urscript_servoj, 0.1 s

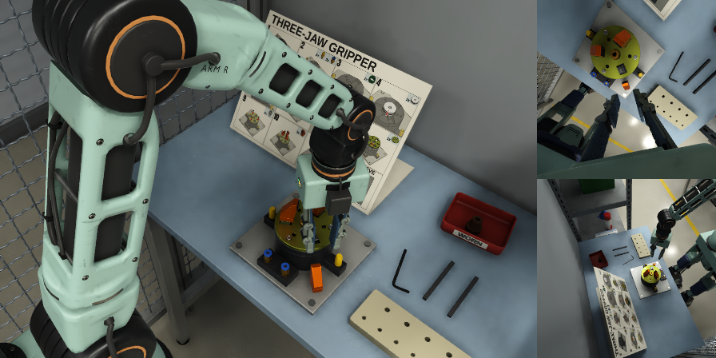R joints 7 13 0 123 0 45 -60, 410 -46 160, 0 0 -100, 80 -60 0, 32. Torso joints 405. Base. Camera -28 -317 867, 50 45 -74, 67 -74 1
servoj([0.1309, 0.2184, 0.0078, 2.1386, 0.0022, 0.7832, -1.0480])
rq_move(196)
set_torso([0.405])
set_base([0.000, 0.000, 0.0000])

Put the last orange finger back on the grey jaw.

servoj([0.1311, 0.2907, 0.0095, 2.1779, -0.0024, 0.6710, -1.0559])
set_base([0.000, 0.000, -0.0001])
